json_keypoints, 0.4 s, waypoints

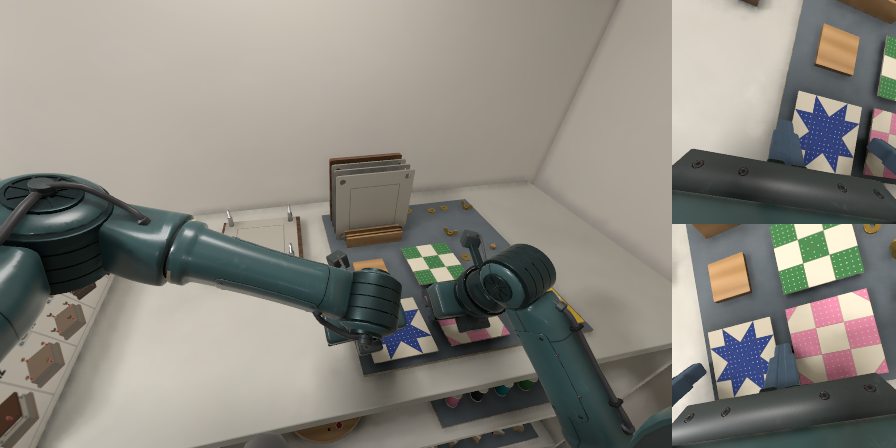R 393 -257 47, 42 7 -90, -1 -100 -9, 0. L 393 -114 42, 42 -9 -90, -1 -100 9, 0. Base. Head -12 38. Camera 114 -17 497, 77 -16 -61, -20 -98 0
{"right": {"points": [342.6, -265.9, 155.8, 393.4, -247.2, 48.2, 393.2, -267.1, 46.5]}, "left": {"points": [342.3, -103.0, 150.6, 392.8, -123.6, 43.3, 393.0, -103.6, 41.4]}, "base": [0.0, 0.0, 0.000], "head": [-0.201, 0.660]}

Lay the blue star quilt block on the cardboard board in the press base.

{"right": {"points": [342.9, -264.2, 145.5, 394.0, -245.5, 38.1, 393.7, -265.4, 36.3]}, "left": {"points": [342.6, -105.8, 144.1, 393.1, -125.9, 36.6, 393.5, -105.9, 34.9]}, "base": [0.1, 0.2, 0.000], "head": [-0.200, 0.659]}
